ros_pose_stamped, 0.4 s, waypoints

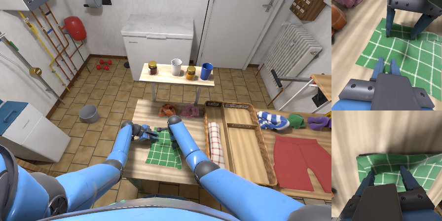R 509 0 28, 0 0 -100, -97 -26 0, 75. L 521 116 20, 12 -70 -71, -98 -17 0, 22. Base. Head 6 54. Camera 103 7 918, 58 6 -81, 10 -99 0
right_pose: {position: {x: 0.5094, y: 0.0004, z: 0.0276}, orientation: {x: 0.792, y: -0.610, z: -0.001, w: 0.002}}
right_gripper: {position: 0.0748}
left_pose: {position: {x: 0.5210, y: 0.1161, z: 0.0197}, orientation: {x: 0.707, y: -0.595, z: 0.294, w: 0.245}}
left_gripper: {position: 0.0218}
base: {forward: 0.0000, left: 0.0000, turn_left: 0.000}
head: {pan: 0.100, tilt: 0.946}

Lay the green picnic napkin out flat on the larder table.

right_pose: {position: {x: 0.5100, y: 0.0006, z: 0.0220}, orientation: {x: 0.792, y: -0.610, z: -0.001, w: 0.001}}
left_pose: {position: {x: 0.5213, y: 0.1158, z: 0.0193}, orientation: {x: 0.707, y: -0.595, z: 0.294, w: 0.245}}
base: {forward: -0.0001, left: 0.0000, turn_left: 0.000}
